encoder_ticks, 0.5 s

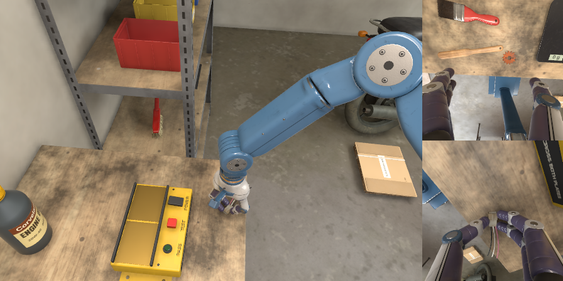R joints 139 43 99 -49 -42 37, 497 -428 16, -1 0 -100, 88 -47 -1, 11, tips 0 -14 145, 12 15 146, -12 14 146. L joints 155 0 96 0 -58 90, 546 225 220, 0 0 -100, 0 -100 0, 126, tips 0 75 145, 12 -74 147, -12 -74 147. Torso joints 760. Camera 523 -7 761, 4 -66 -75, -100 -9 2
3628,2534,3178,1488,1571,2473,11,0,-14,145,12,15,146,-12,14,146,3813,2048,3141,2048,1386,3072,126,0,75,145,12,-74,147,-12,-74,147,760

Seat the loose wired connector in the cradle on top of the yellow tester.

3664,2541,3186,1481,1540,2478,0,0,-7,143,12,11,144,-12,11,145,3814,2049,3142,2047,1387,3072,126,0,75,145,12,-74,147,-12,-74,147,760
